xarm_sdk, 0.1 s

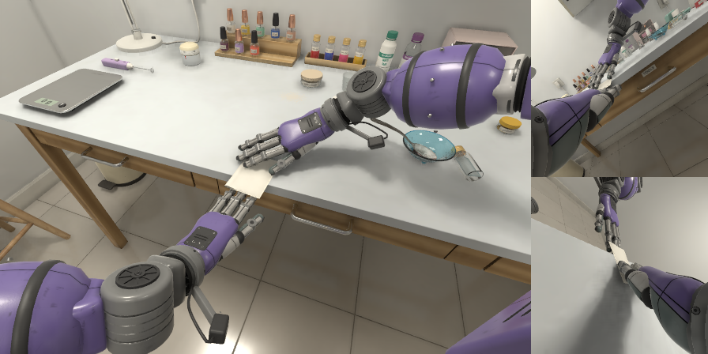R 583 -260 732, 37 11 -92, 9 98 15, 30, tips 56 104 73, 26 145 94, 5 154 101, -17 145 97. L 453 -81 691, 24 -24 -94, -67 66 -34, 29, tips 55 -104 75, 27 -144 97, 5 -153 103, -18 -145 98. Camera 206 -34 1128, 63 -30 -72, -42 -91 0
right.set_servo_cartesian([582.7, -259.5, 732.3, 170.6, 20.5, 171.2])
right.set_gripper_position(267)
right.move_thumb(55.6, 104.5, 73.4)
right.move_index(25.9, 145.3, 93.7)
right.move_middle(4.7, 153.9, 101.3)
right.move_ring(-17.3, 145.2, 97.2)
left.set_servo_cartesian([453.5, -81.5, 690.9, -160.0, -0.1, -134.7])
left.set_gripper_position(261)
left.move_thumb(55.3, -103.8, 74.8)
left.move_index(26.7, -143.7, 97.0)
left.move_middle(4.9, -152.8, 102.6)
left.move_ring(-17.6, -144.5, 97.9)

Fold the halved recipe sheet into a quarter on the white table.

right.set_servo_cartesian([579.1, -260.4, 728.3, 171.6, 20.2, 170.0])
right.set_gripper_position(257)
right.move_thumb(55.5, 103.5, 75.4)
right.move_index(28.6, 140.6, 98.8)
right.move_middle(4.8, 153.1, 102.2)
right.move_ring(-17.4, 144.7, 97.9)
left.set_servo_cartesian([457.7, -76.9, 697.9, -160.0, -0.1, -136.2])
left.set_gripper_position(259)
left.move_thumb(55.4, -104.2, 75.0)
left.move_middle(4.9, -153.0, 102.4)
